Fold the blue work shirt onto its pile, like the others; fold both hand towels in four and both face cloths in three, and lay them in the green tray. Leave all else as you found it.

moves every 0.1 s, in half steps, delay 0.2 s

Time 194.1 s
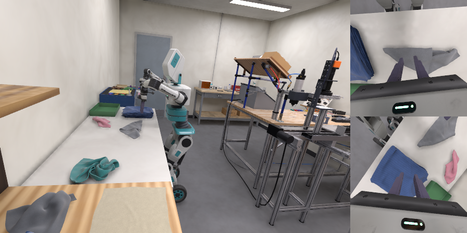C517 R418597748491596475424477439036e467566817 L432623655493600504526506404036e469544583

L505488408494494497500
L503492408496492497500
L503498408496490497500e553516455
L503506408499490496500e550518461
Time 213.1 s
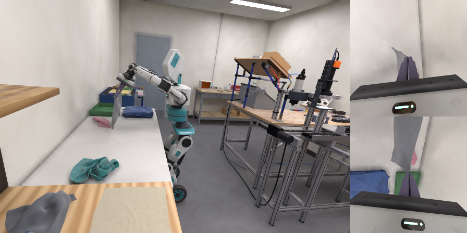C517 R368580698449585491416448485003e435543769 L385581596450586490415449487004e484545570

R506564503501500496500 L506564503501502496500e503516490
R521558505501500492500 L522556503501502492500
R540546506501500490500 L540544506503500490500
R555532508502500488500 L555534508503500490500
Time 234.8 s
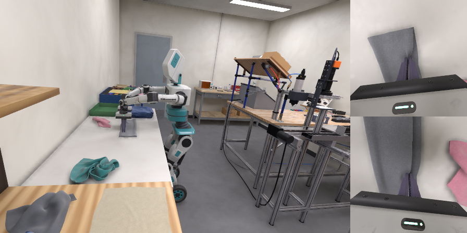C517 R387659670499600499400499494004e426576734 L400659614501600499401501485004e463568579

R516456502 L516460500500500500500
R518458503500498500500 L520462501
R522462503 L523462505
R525466506500498500500 L527464508e516474490
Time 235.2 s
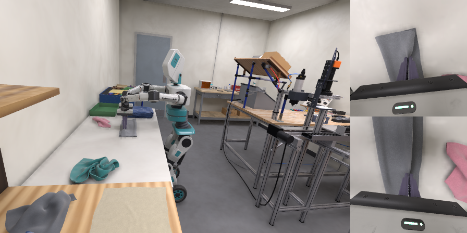C517 R390650671499600500400499493003e426571737 L403650614500600499401500485004e467564576

R529468506 L531468507
R533468507500498498500 L534470505
R535472507500496498500 L535472507
R533476507 L533474507
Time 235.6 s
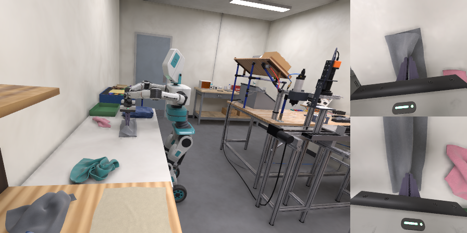C517 R396642672499600499400498492002e426565742 L410642616500600499401500485004e471560573

R527484506 L527482506
R520490505 L520490503
R510494501 L510496501
R504498501
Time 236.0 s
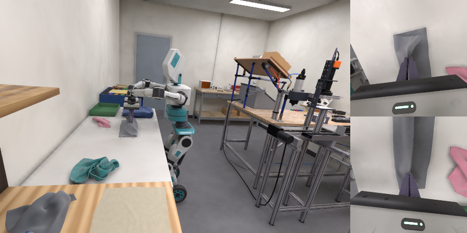C517 R403637673499600499400499490002e426563745 L416638617500600499401500485004e475558571

hold
hold
hold
hold
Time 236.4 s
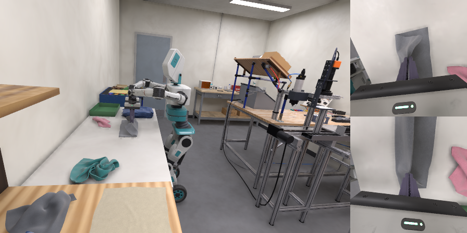C517 R403637674499600499400499490002e426562745 L417637617500600499401500485004e475558571

hold
hold
R490500497500498500500 L490500497
R479500495 L479500495500500498500
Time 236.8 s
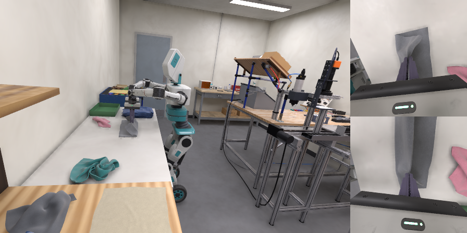C517 R403637674499600499400499490002e426562745 L417637617500600499401500485004e475558571

R469502493500498500500 L469502493501500494500
R461502492 L460502494501500494500
R459502492500498500500 L458504494499500496500
R461504492500498502500 L459506492499500496500e469500532
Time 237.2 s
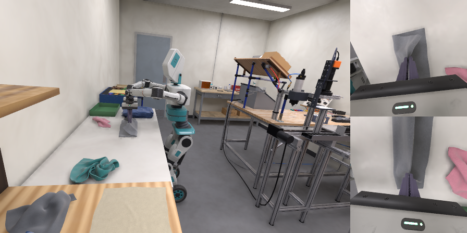C517 R397637672500600499401500489002e426564742 L410638616504600500401504485004e470559574

R463510493498498502500 L461508492501500494500
R462514495 L463514493501502492500
R465520493496498499500 L467522493501502490500
R469526493496500501500 L469526493501502492500
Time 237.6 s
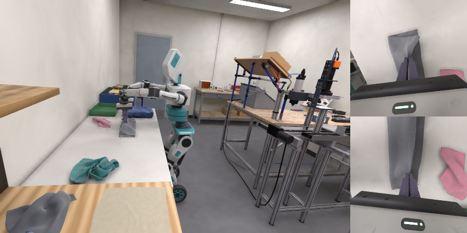C517 R389639670500600498401500488002e426567737 L402640614510600500401510486004e463561582

R475530494494500501500 L472530496501504492500
R476532497 L476532497501504492490
R478538497496500499500 L480536495501502492500
R482540497496500499500 L482538495501502494500
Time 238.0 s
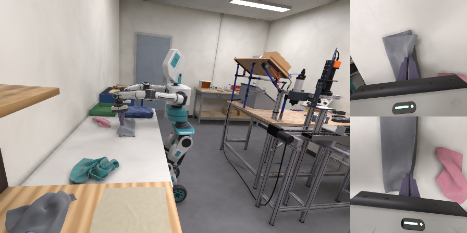C517 R383646669500600495401500487002e426572734 L396646613517599501402517488004e456567590

R486540498496500499500 L486540498501502494500
R488538498496500501500 L488540498501502494500
R492532499 L492532499501502496500
R496522499498500500500 L498522500500502498500
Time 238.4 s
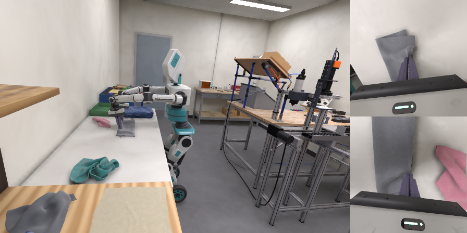C517 R379654669501600492401500487002e426577732 L393655612522597503403522490004e451575598

L500510498
R500502500 L500502498500500498500
L500500500
hold
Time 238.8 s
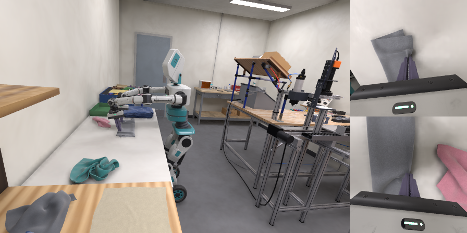C517 R379657669501600491401500487002e427579731 L392658612523597503403524491004e450578600

hold
hold
R500500500500500500524 L500500500500500500522
hold
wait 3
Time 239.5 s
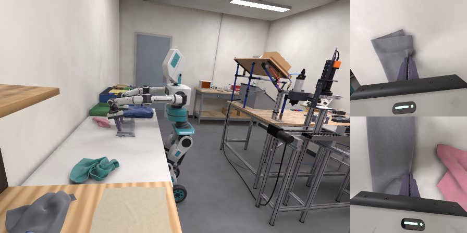C517 R379657669501600491401500487002e427579731 L392658612524597503403524491004e450578601

hold
L500500500
hold
hold
hold
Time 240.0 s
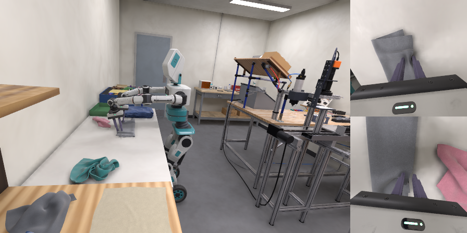C517 R379657669501600491401500487026e427579731 L392658612524597503403524491026e450578601

R500490500 L498490498500500502500
R498474502 L496472497499500506500
R499454508502502500500 L499454494498500514500e521452455
R502438514506502501500 L508438487497500520500
R509436522508500501500 L523436479497500522500
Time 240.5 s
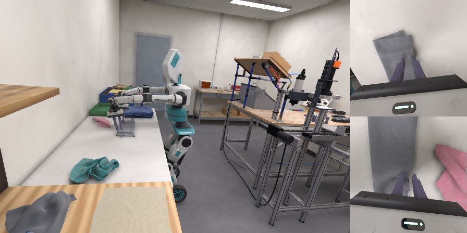C517 R378652669501600492401500488026e426576732 L392652612518598502402519491026e452572596

R520444529508500501500 L536444475497500520500
R524458532508500501500 L540458477498500516500
R520474527506500501500 L535474483499500510500
R512488516 L522486487499500506500
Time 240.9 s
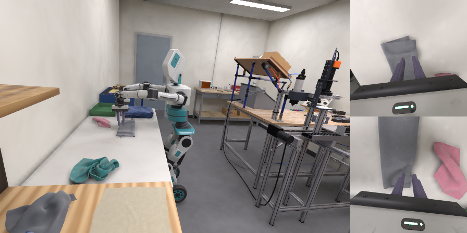C517 R382639675499600497401499488026e426568738 L398640607503600499401503490026e466562578

R505496507502500498500
hold
hold
hold
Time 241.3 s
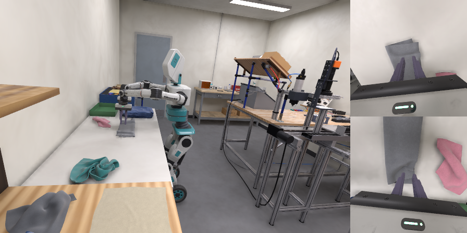C517 R384638677499600499401499488026e426567741 L401638605500600498401500490026e469560575

R500500502500508500500 L500500498500510498500
R497500504500516500500 L498502498500520498500
R495502507500522500500 L495502495500528500500e498500502
R495504507500528500500 L493502493500532500500
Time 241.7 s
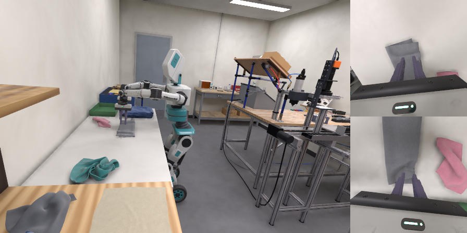C517 R383638678499600499400499494026e426567741 L401638605501600498400501498026e469561575

R495504507500530500500 L493504493500534500500
R495506507500530500500 L495506493500536500500
R495508507500530500500 L493506493502536500500
R495508507500530500500 L493508491500536500500e498502502
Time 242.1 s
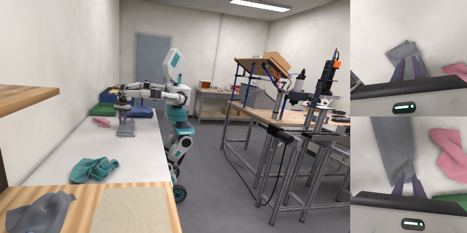C517 R382639680499600499401499516026e425567742 L399639603500600498403501524026e468562575

R493510507500530500500 L493510491500534500500
R495512507500530500500 L493510493500534500500
R495512507500530500500 L493512491500536500500
R495514507500530500500 L493512491500536500500
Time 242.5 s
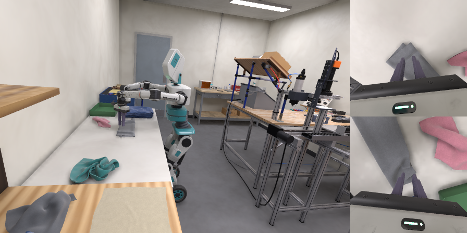C517 R381641681499600500408499539026e425568742 L398641602500600499413501549026e468563576

R495514505500530500500 L493514493500536500500
R497514506500530500500 L493514493500534500500
R497514506500530500500 L493516491500534500500
R497516506500530500500e500500500 L493518491500536500500e498508502
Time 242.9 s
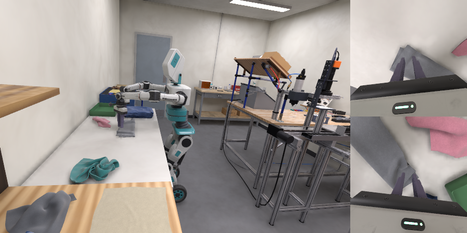C517 R380644683499600500419499559026e425569743 L396644600500600499429501571026e467566576

R495518505500530500500 L493518491500536502500e498504502
R495518503500528500500 L493518491500536500500e500506502
R497524504500528500500 L491524491502534500500
R497530504500528500500 L493532491502534500500
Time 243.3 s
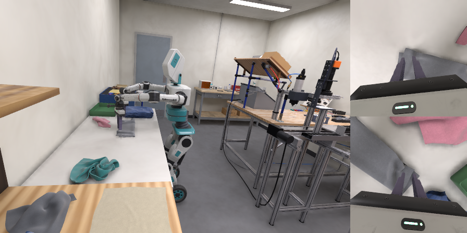C517 R379648684499600500435499576026e425570743 L395648598500600499452501588026e466568577

R497538506500526500500 L493540491500536500500
R495540505500524500500 L493542493500534502500
R495534505500520500500 L495536495500526502500
R498524502500514500500 L495524493500518500500
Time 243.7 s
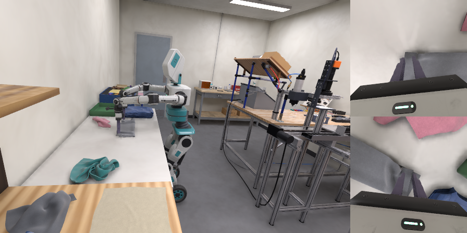C517 R379656686500600500452500588026e425574743 L393656597500600500477500597026e464573578

R500510500 L496512497500510500500
R500504500
R500500502
hold
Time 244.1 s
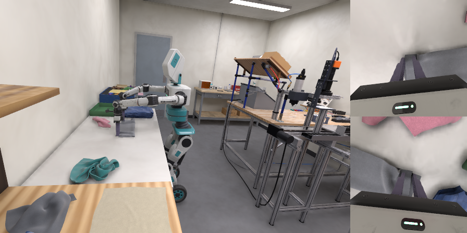C517 R378659686500600500457500591026e425575743 L392660596500600500486500599026e464575578

hold
R498502500502502502500 L500504498
L501508496500498502500
hold
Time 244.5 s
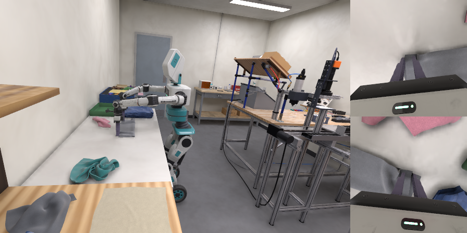C517 R378659686499600501458499591026e425575743 L392660596499600500485500599026e464575578

L500504498
hold
hold
R500502500500500500490 L500504500498500500490
R500502500500500500490 L500504500498500500490
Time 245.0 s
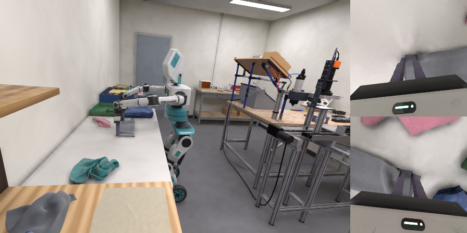C517 R378659686499600501458498591026e425575743 L392660595499600500484500599026e464575578

R500502500500500500490 L500504500500500500490
hold
R500500500500500500492
R500500500500500500492 L500504498500500498492
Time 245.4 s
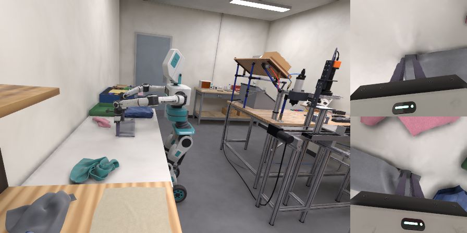C517 R378659686498600501458498591017e425575743 L392660596498600500484500599017e464575578

L500504498500500500492
L500504500498500500495
hold
hold
